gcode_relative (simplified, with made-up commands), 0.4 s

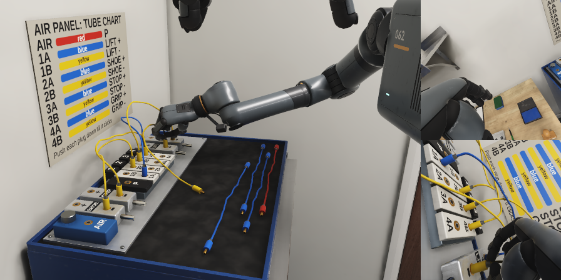R 612 -406 63, 47 -36 -81, 86 38 33, 0, tips 14 39 105, 24 52 107, 6 44 66, -13 41 58. L 417 334 442, 1 0 -100, -100 0 -1, 96, tips 17 13 122, 29 -106 123, 6 -107 125, -18 -107 121. Base. Camera 460 652 453, 1 -94 -35, -100 -1 0

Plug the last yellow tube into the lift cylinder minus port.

T1 G91 G1 X0.0 Y0.0 Z0.0 A0.0 B0.0 C0.0 S0.5
T1 M100 (middle) 0.0 0.2 -3.1
T1 M100 (ring) -0.1 0.9 -1.1
T2 G91 G1 X4.0 Y-2.8 Z0.6 A0.1 B0.2 C0.0 S96.0
